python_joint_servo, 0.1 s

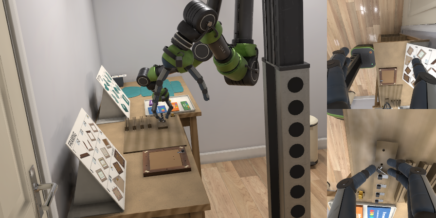R joints 24 9 66 -24 -108 -37, 393 -403 858, -1 0 -100, 98 22 -1, 23, tips 0 -20 146, 12 20 147, -12 19 147. L joints 54 6 129 37 -108 137, 358 496 1192, 2 2 -100, 99 -14 2, 126, tips 0 75 145, 12 -74 147, -12 -74 147. Torso joints 828. Base. Camera 447 1669 1502, -3 -96 -28, -99 6 -11
right.servo_j([0.413, 0.156, 1.159, -0.413, -1.887, -0.649])
right.gripper.move(0.023)
right.move_thumb(0.000, -0.020, 0.146)
right.move_index(0.012, 0.020, 0.147)
right.move_middle(-0.012, 0.019, 0.147)
left.servo_j([0.949, 0.102, 2.250, 0.647, -1.880, 2.399])
left.gripper.move(0.126)
left.move_thumb(0.000, 0.075, 0.145)
left.move_index(0.012, -0.074, 0.147)
left.move_middle(-0.012, -0.074, 0.147)
torso.move(0.828)
base.move(0.000, 0.000, 0.000)

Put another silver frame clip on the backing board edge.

right.servo_j([0.394, 0.135, 1.183, -0.508, -1.821, -0.804])
right.gripper.move(0.015)
right.move_thumb(0.000, -0.017, 0.145)
right.move_index(0.012, 0.017, 0.147)
right.move_middle(-0.012, 0.016, 0.146)
